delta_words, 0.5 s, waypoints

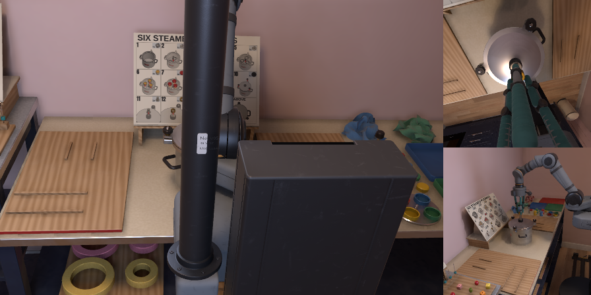R 3 604 1160, 0 100 1, 81 -1 58, 30. Base. Camera 864, 4 54 84, 100 -7 0

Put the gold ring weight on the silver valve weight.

R down 6 tipaway 0 close 3 B500500500
